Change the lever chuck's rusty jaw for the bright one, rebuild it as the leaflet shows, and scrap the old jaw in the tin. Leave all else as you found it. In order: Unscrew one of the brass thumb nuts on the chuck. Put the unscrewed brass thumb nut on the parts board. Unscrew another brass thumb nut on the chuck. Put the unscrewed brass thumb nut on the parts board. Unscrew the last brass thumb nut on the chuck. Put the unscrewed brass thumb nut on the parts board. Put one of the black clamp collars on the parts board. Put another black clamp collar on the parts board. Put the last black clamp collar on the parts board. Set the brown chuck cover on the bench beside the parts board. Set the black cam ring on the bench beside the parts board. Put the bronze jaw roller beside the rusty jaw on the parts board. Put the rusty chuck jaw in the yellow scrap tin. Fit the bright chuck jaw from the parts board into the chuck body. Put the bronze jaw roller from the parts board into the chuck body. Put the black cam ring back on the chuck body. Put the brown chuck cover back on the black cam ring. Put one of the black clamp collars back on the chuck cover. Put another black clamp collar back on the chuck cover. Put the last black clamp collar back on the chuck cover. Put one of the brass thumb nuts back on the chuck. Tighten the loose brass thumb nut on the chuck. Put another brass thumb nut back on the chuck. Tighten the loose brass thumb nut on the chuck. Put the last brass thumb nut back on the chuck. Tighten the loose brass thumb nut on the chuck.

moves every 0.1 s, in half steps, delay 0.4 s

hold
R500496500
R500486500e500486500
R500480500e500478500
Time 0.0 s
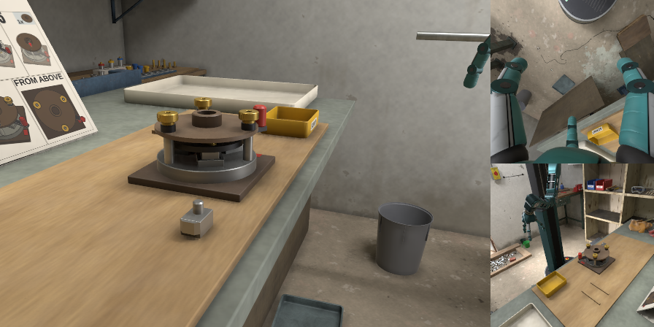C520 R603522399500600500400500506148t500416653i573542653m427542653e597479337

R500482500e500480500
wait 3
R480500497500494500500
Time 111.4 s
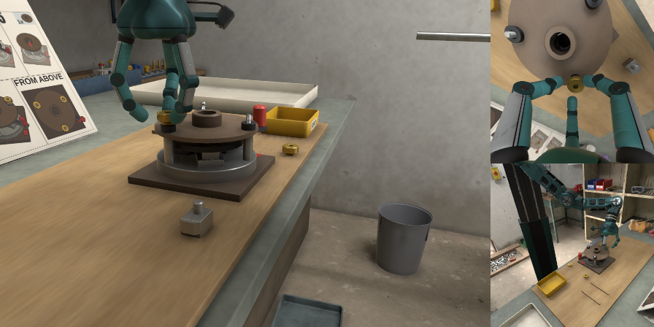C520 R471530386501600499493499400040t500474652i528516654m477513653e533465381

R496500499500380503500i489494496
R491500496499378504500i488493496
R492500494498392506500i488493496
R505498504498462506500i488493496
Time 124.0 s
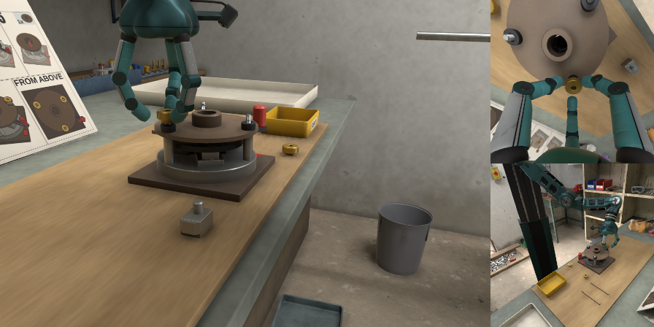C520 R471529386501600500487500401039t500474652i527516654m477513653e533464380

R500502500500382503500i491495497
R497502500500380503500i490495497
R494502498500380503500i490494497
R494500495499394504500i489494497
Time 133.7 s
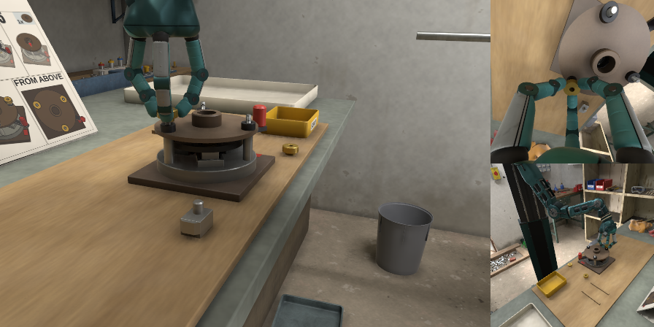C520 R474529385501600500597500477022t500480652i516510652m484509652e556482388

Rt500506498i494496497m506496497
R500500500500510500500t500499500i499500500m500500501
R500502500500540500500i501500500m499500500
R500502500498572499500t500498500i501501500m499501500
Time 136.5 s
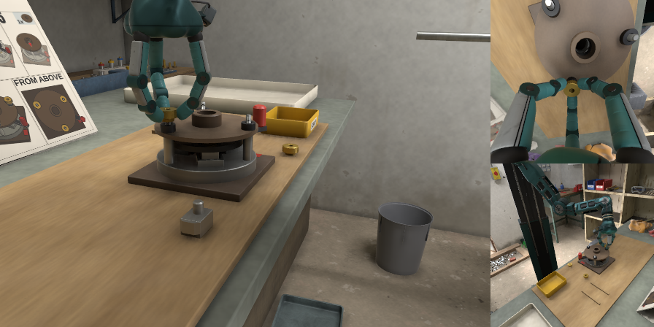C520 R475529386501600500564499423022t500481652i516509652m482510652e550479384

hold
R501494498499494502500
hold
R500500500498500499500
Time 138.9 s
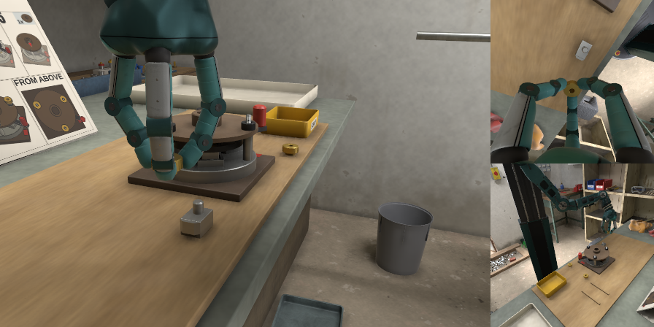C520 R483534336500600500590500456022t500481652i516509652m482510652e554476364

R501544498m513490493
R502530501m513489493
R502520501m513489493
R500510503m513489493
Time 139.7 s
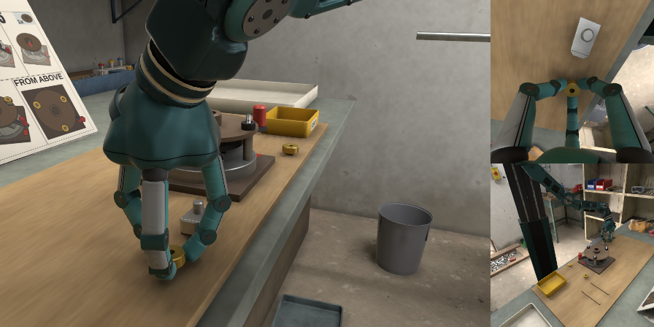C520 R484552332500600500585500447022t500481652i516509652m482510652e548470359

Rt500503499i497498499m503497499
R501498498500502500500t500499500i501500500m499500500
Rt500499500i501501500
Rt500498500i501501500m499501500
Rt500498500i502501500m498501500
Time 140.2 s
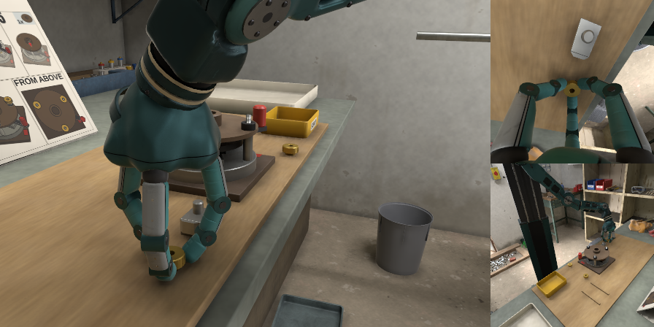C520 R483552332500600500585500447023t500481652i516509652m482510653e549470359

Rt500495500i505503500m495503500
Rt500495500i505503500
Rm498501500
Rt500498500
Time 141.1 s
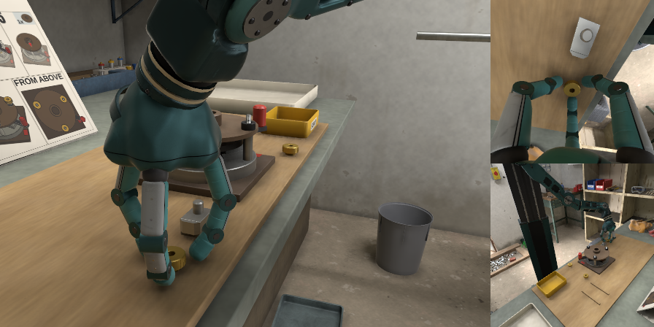C520 R484552332500600500585500447037t500473653i523513653m477513653e549470359

R499472502
R500466500
R500458500500502500500
R499452504500508500500
R498438513501514498500
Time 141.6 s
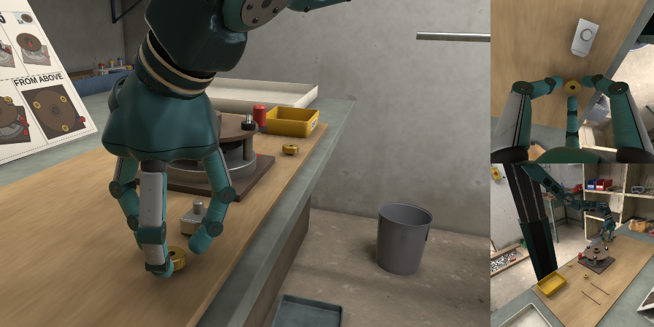C520 R483549332500600500585500447037t500473653i523513653m477513653e550471360

R496426525501520498500
R491424541500522500500
R490430560500524500500
R486446578501526498500
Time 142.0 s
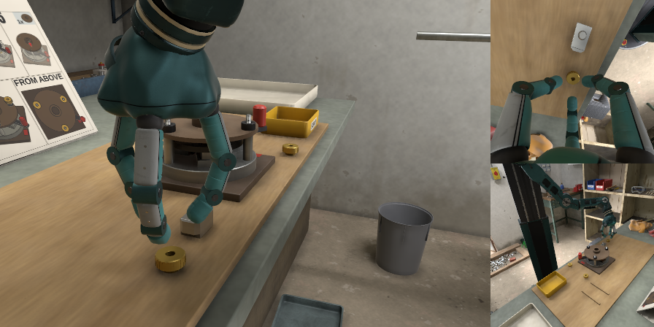C520 R483536334500600500581500441037t500473653i523513653m477513653e551473361

R484462591501526498500
R481478601501526498500
R480488606501526498500
R480494603500526500500
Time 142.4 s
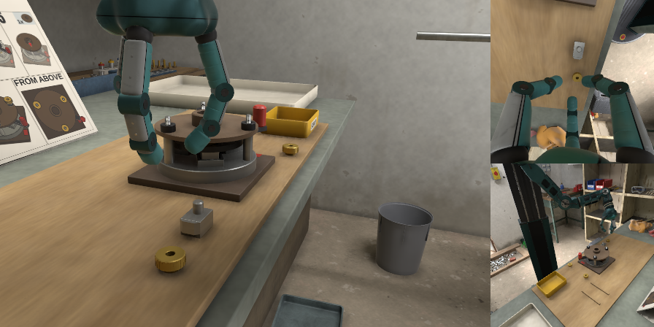C520 R481524344499600499571500429037t500473653i523513653m477513653e550474366

R485496596500524500500
R489500584500522500500
R491504571503518500500
R491508558503514500500
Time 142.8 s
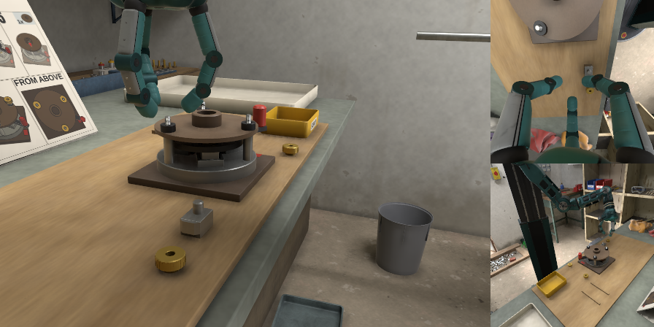C520 R477521365500600499557499418037t500473653i523513653m477513653e548475374

R491508548502510501500
R495512534
R497514520
R498510509
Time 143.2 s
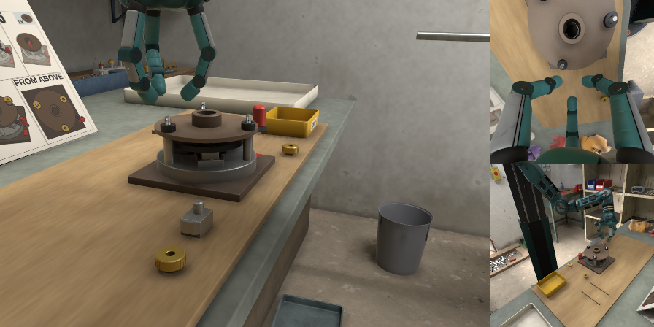C520 R475522382500600500544500410037t500473653i523513653m477513653e546475380

hold
hold
hold
R500498500
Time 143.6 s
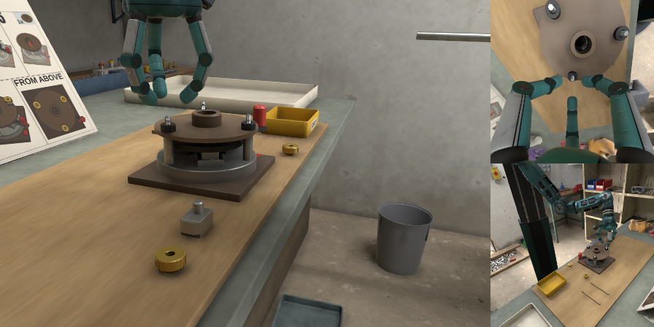C520 R474524386500600500543500410037t500473653i523513653m477513653e546475382

Re496512499
Re494522498
Re493530500
Re491530498
Re491532498
R500500500e491528498
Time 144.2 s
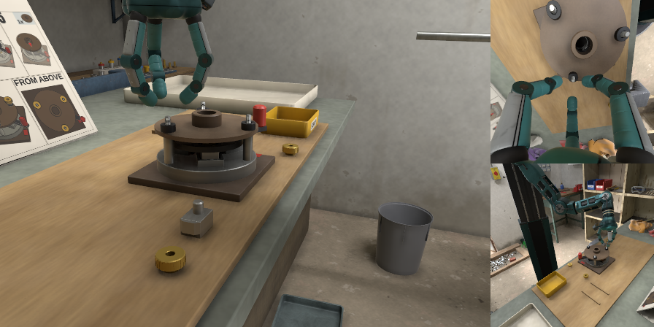C520 R474524386500600500543500410037t500473653i523513653m477513653e546478382

Re491522498
hold
hold
hold
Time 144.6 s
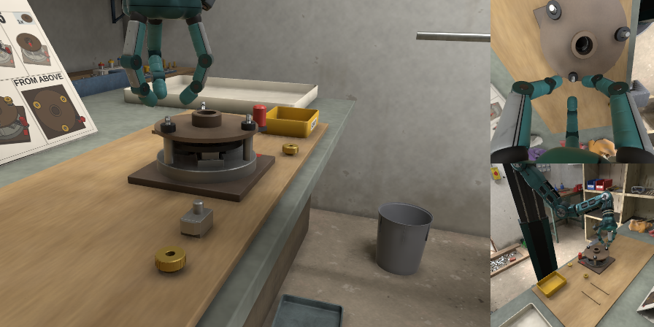C520 R474524386500600500543500410037t500473653i523513653m477513653e544484382

hold
hold
Rt500496501i504502501m496502501
Rt500482505i516509504m484509504
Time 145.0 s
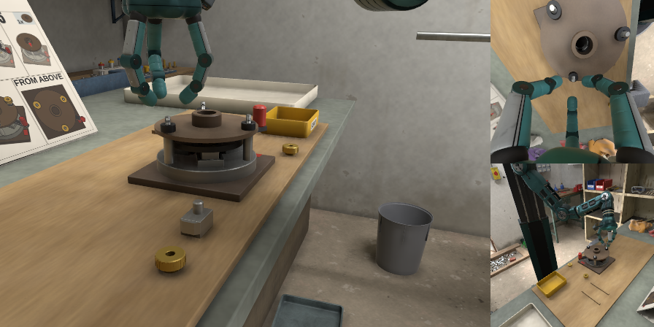C520 R474524386500600500543500410037t500473653i523513653m477513653e544485382

Rt500465505i534519504m466519504
Rt500456500i542524499m458524499
Rt500463495i534520495m466520495
Rt500477495
hold
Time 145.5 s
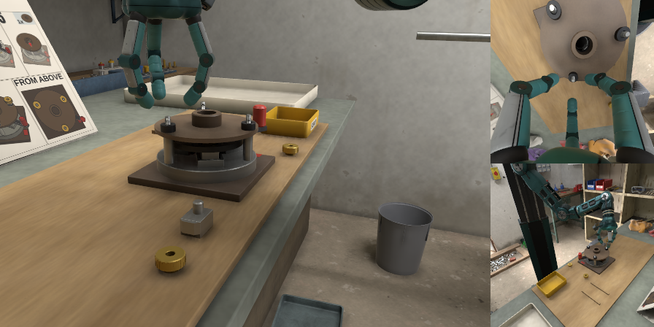C520 R474524386500600500543500410074t500454658i539522657m461522657e544485382

hold
hold
R500506500t500508500i497498500m503498500
R501510498t500513500i492495500m508495500
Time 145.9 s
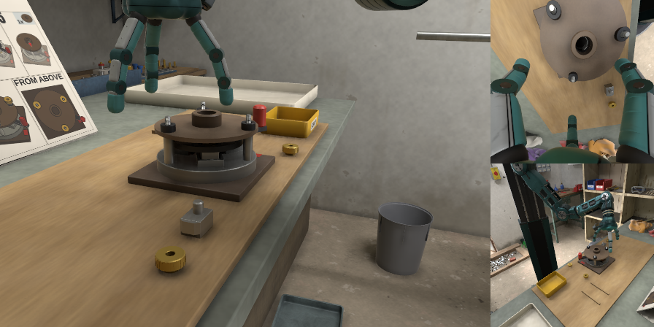C520 R474524386500600500543500410148t500416653i572542653m428542653e544485382

R501514498i490494500m511494500
R500514500t500508499i490494500m510494500
R500514500t500505500i490494500m510494500
R502514501t500505500i490494500m510494500
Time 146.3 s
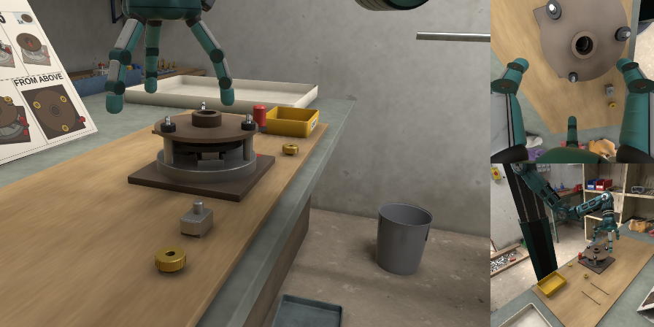C520 R474525386500600500543500410140t500423653i569540653m431540653e544486382

R500514500t500505500i490494500m510494500
R499512502t500506500i490494500m510494500
R499510502t500507500i490494500m510494500
R500508500t500508500i490494500m510494500
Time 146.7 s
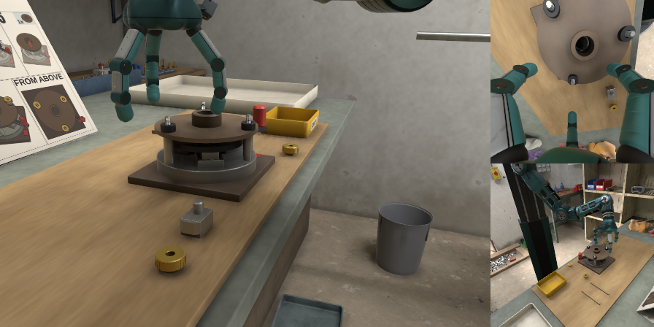C520 R474528386500600500543500410114t500432653i556532653m445532653e545486382

R501506498t500509499i490494496m510494496
R501504498t500509500i490494492m510494492
Rt500509500i490494488m510494488
R500502500t500510498i489494488m511494488
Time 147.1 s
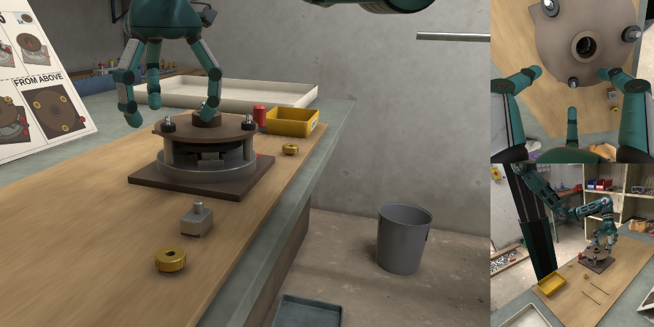C520 R474530386500600500543500410090t500441653i543525653m457525653e545486382

Rt500512493i490494492m510494492
Rt500512489i491495496m509495496
Rt500512487
Rt500511490
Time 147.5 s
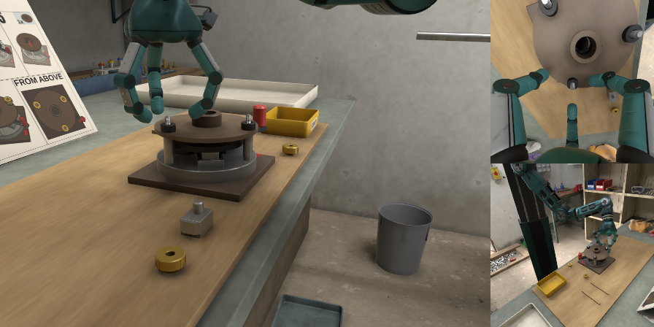C520 R474531385500600500543500410056t500455651i528516639m472516639e545487382

Rt500508495
Rt500506499
Rt500498503i499499499m501499499
R502504501t500495502i496498498m504498498
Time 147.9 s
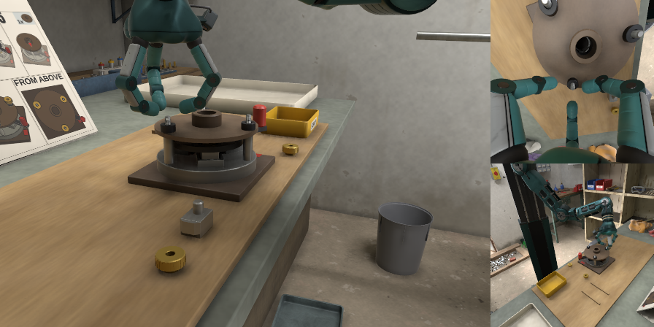C520 R474531385500600500543500410036t500469638i521512637m479512637e545487382

R502514501t500503499i501500500m499500500
R502522501i501501501m499501501
R500528500i502501501
R500526500
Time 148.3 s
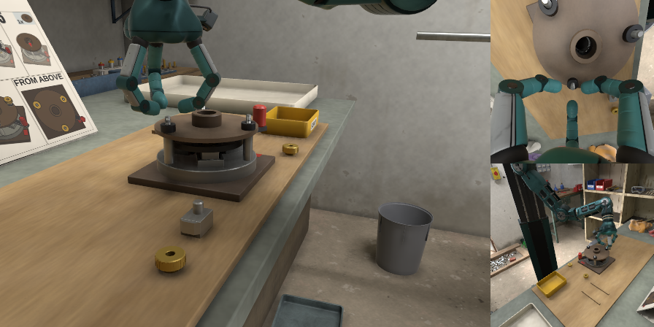C520 R474531386500600500543500410033t500471639i519511636m481511636e545487382

R500522500
R500514500
hold
hold
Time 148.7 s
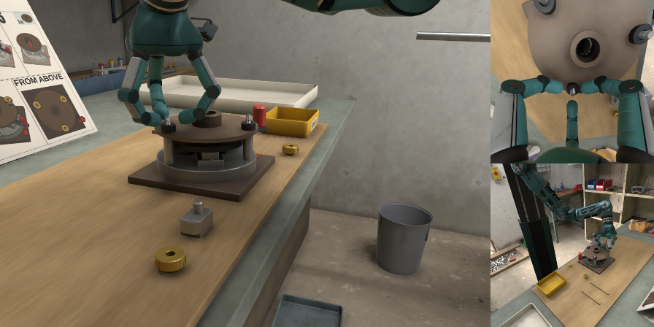C520 R474536386500600500543500410031t500476637i520512636m480512637e546487382

hold
Rt500505500i496497500m504497500
hold
Ri496497500m505497500
Rt500504500i496497500m505497500
Ri496497500m505497500
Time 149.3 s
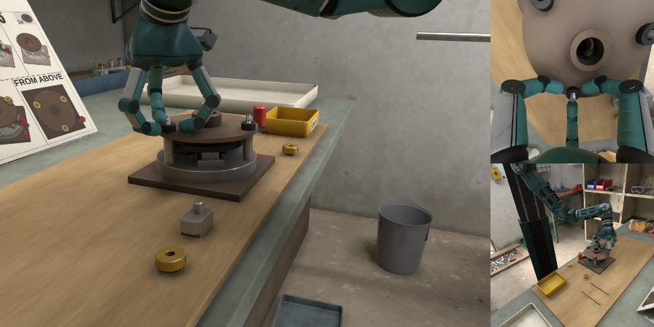C520 R474538386500600500543500410030t500476636i520512636m480512637e546487382

Rt500504500i499500500m502499500
Rt500500499i498499499m502499498
Rt500502497i495497496m506497495
Rt500504496i491495494m509495493
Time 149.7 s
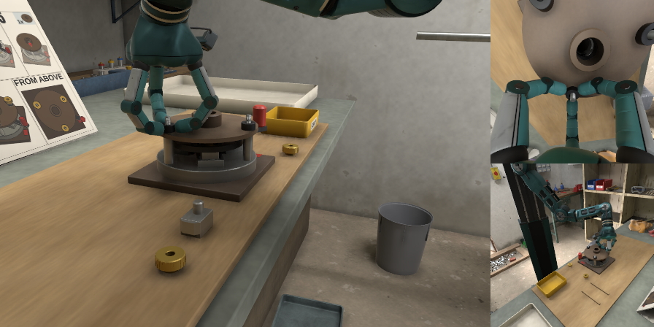C520 R474538386500600500543500410018t500483637i515509637m486508638e546487382

Rt500505497i491495494m509495494
Rt500505497
hold
hold
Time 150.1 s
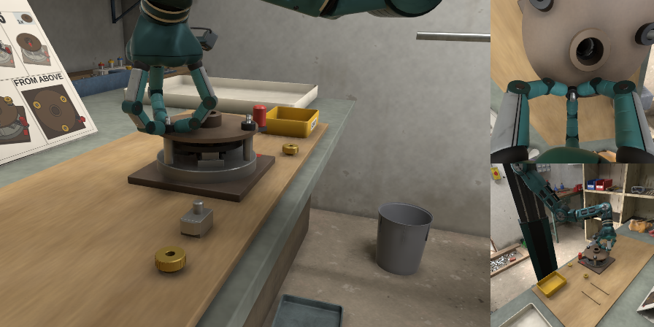C520 R474538386500600500543500410016t500483636i515508636m487508636e546487382

hold
hold
R499498502
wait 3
R499494504
R499490504
R499486504
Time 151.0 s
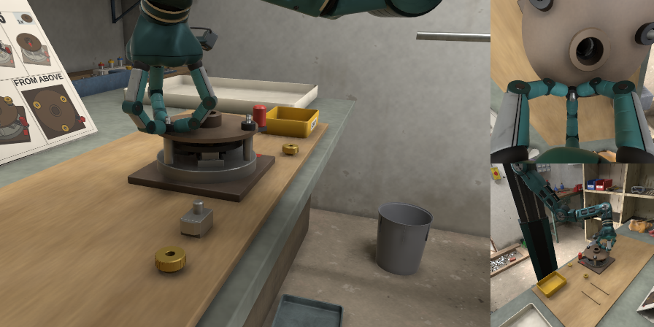C520 R474538385500600500543500410015t500483635i514508636m487508636e546487382

R500482503
R499480502
R499480502
R499480502
R499480504500498500500
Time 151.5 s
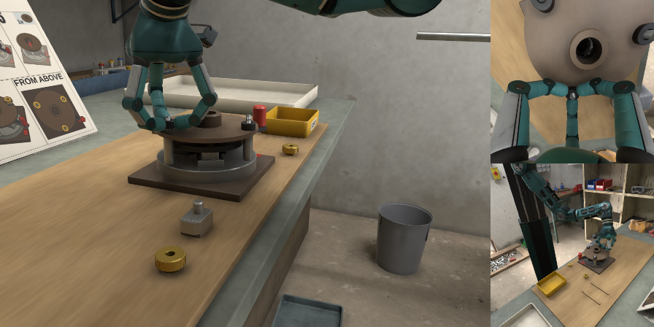C520 R474536386500600500543500410015t500484635i514508636m487508636e546487382

R498480513498496499500
R495480526498494499500
R491484546500490500500
R486488565500486500500
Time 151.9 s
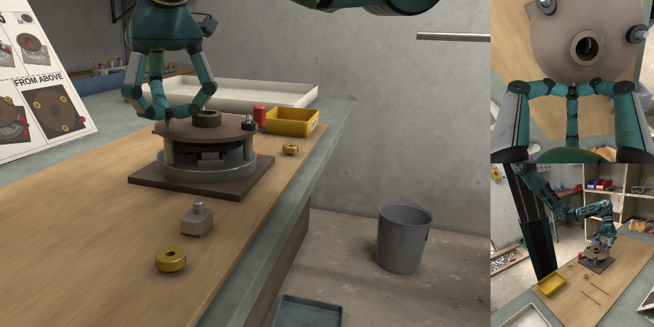C520 R474532386500600500543500410015t500484635i514508636m487508636e545487382

R483494585500482500500
R481496598500480500500
R481506601500478500500t500504498i491494494
R482516597502478501500
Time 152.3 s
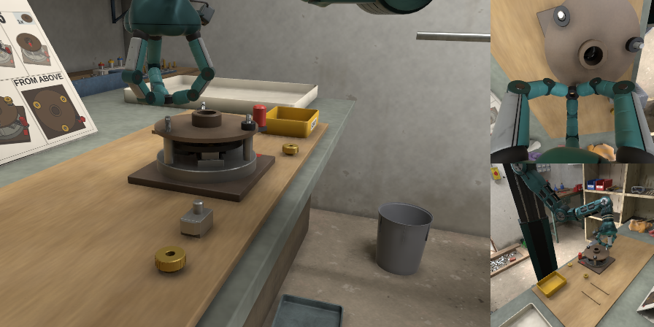C520 R473528393500600500548500412015t500484635i514508636m487508636e545487386

R487534583502482501500
R490550570502486501500
R493566552500488500500
R495576536499492502500
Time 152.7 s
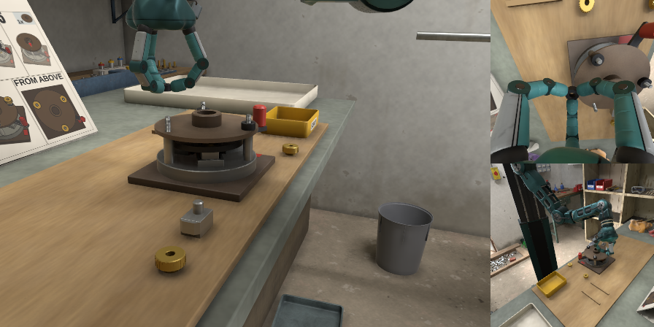C520 R469529412501600499561499420015t500483636i514508636m487508636e543486396

R497576523500496503500
R498568513500498503500
R498556506
R499544502
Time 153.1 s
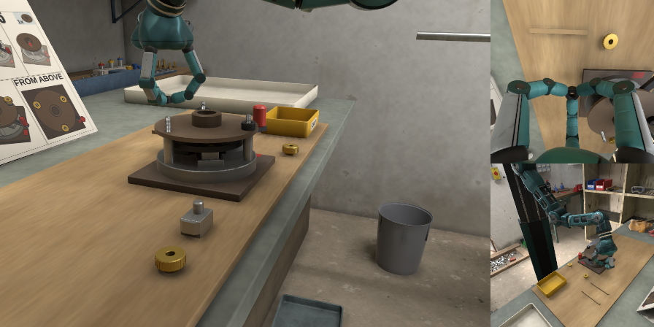C520 R467540426501600500568499427015t500483636i514508636m487508636e543485401

R500534500
R500522500
R500512500
hold
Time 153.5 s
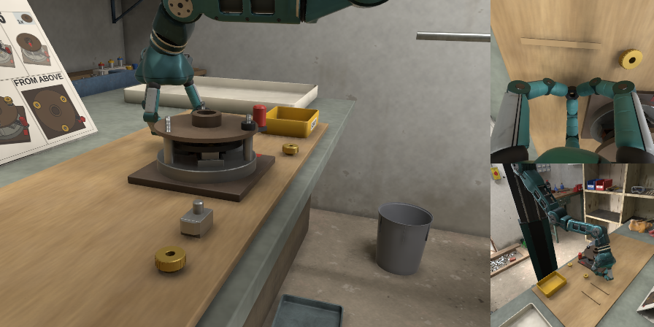C520 R466553428500600499569499428015t500483636i514508636m487508636e542484402

hold
hold
hold
hold
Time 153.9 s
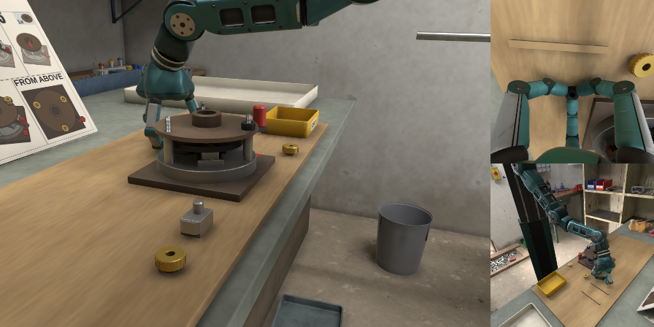C520 R466557428500600500569500428015t500483636i514508636m487508636e541483403

hold
Ri492494493m507496495
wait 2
Rt500502499i496497497m504498498
Rt500500501i500500501m501500500
Rt500499500i501500500m499500500
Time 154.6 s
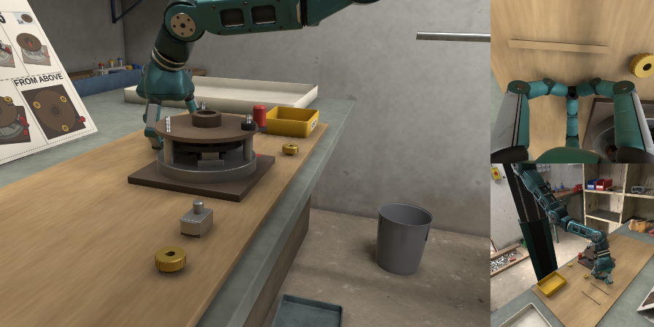C520 R466557428500600500569500428015t500483636i514508636m487508636e541483403

Rt500498500i501501500m498501500
Rt500498499i502501499
Rt500497500i502501500m498501500
Rt500495500i505503500m494504500
Rm492504500
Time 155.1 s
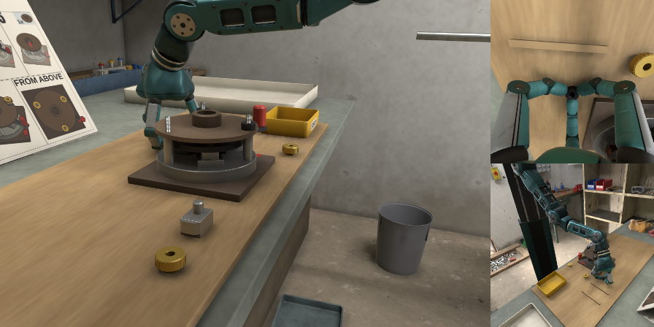C520 R466557428500600500569500428019t500482636i515509636m486508636e541483403

hold
Rm498501500
hold
R500498500i500500501
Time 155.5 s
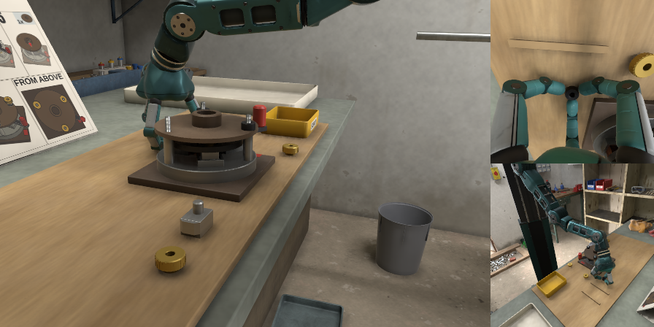C520 R466557428500600500569500428028t500477636i519511636m481511636e541483403

R500494500t500500501
R501490498
R501482498
R501474498m501500501
R498464499
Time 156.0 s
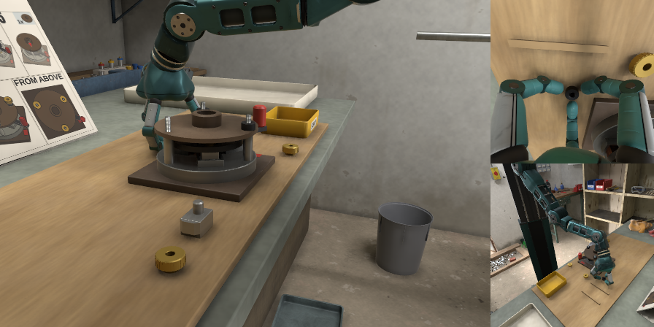C520 R466557428500600500569500428032t500476636i521512636m479512636e541483403

R500458500
R503444500
R507428498501502498500
R512418491501506498500
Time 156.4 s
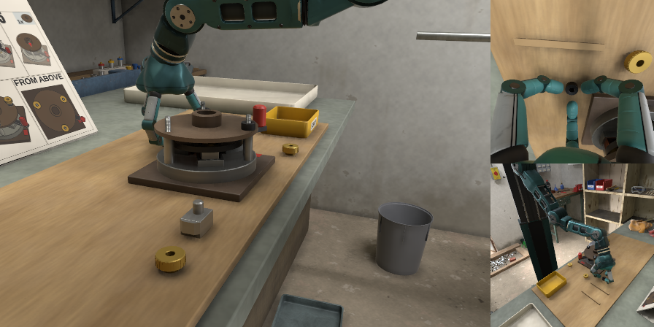C520 R466551428500600500569500428031t500476637i521512637m479512637e543484402

R520420483498510499500
R532436474498514499500
R539458465500520497500
R544478458501524498500
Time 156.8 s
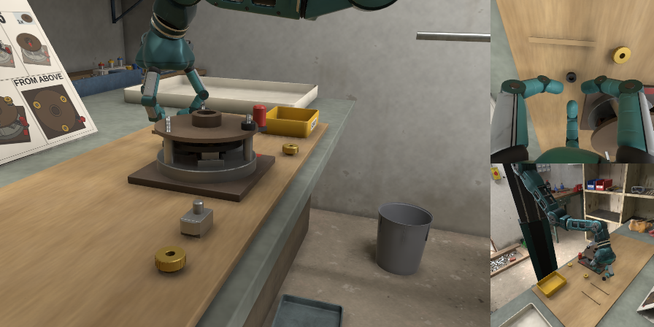C520 R467540428500600500569500427031t500476637i521512637m479512637e544486401

R548494453500524500500
R547504455498522499500
R539508462500520497500
R527512475500514497500
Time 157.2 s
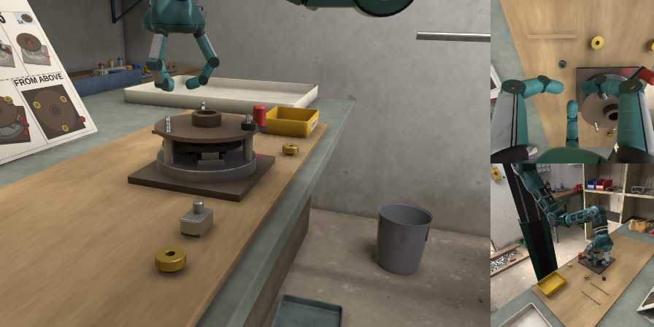C520 R475528421500600500558500419031t500476637i521512637m479512637e548489398

R515516486500508497500
R506512495500504500500
hold
R501502498
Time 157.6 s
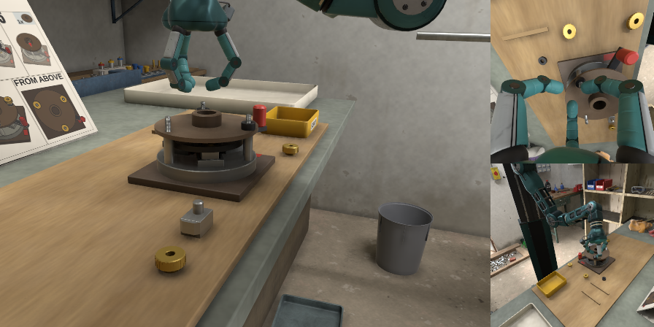C520 R482529413500600500547500412031t500476637i521512637m479512637e553492394

hold
hold
hold
R499510502500502500500
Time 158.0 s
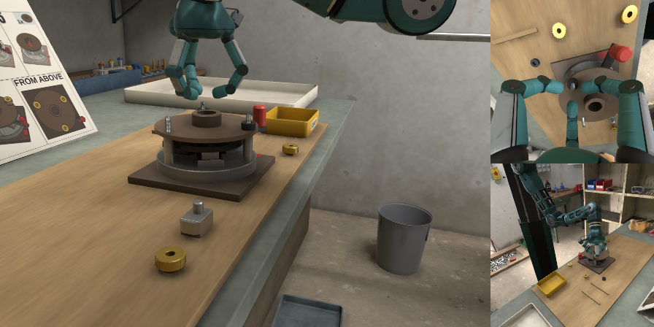C520 R484531412500600500545500411031t500476637i521512637m479512637e555493393

R499520502500504500500
R502528501
R503528500
R503524500
R500516500
R500510500
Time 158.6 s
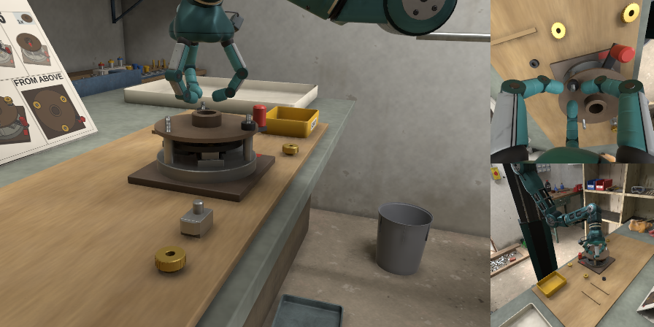C520 R484534412500600500543500410031t500476637i521512637m479512637e555493393

hold
hold
Rt500503500i497498500m503498500
Rt500505500i495497500m505497500
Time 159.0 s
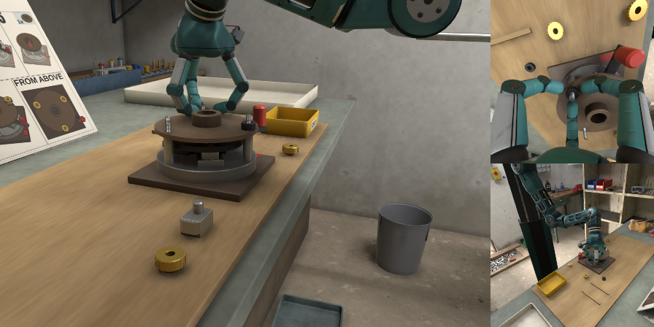C520 R484538412500600500543500410031t500476637i521512637m479512637e556494393

Rt500505500
Rt500504500i496497500m505497500
Rt500504500i496497500m504497500
Rt500504500i496497500m504497500
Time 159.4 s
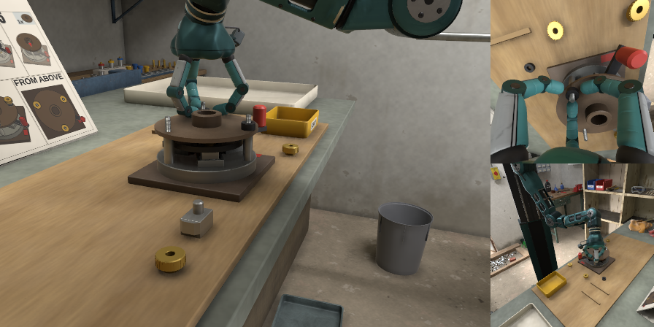C520 R484538412500600500543500410025t500479637i518510637m482511637e556494393

Rt500500499i498499499m502499499
Rt500502497i495497496m505497496
Rt500505495i492495493m508495493
hold
hold
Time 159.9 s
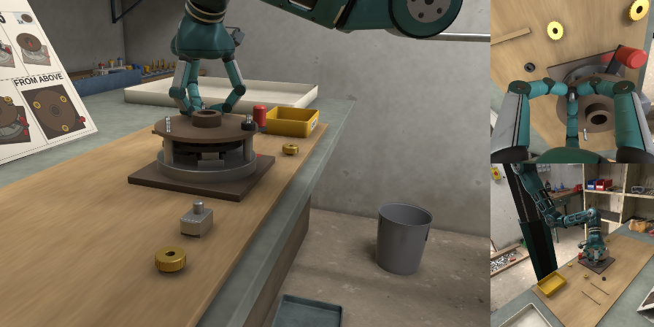C520 R484538412500600500543500410017t500483638i515508637m485508637e556494393

hold
hold
R499498502
hold
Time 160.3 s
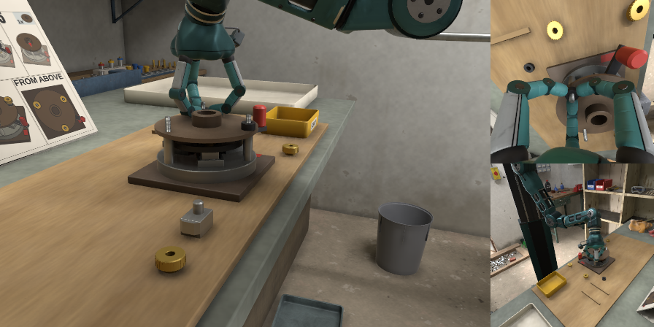C520 R484538412500600500543500410016t500483635i514508636m486508636e556494393

R500498503
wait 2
R500496503
R500490503
R500486503
R500482503
R500482503
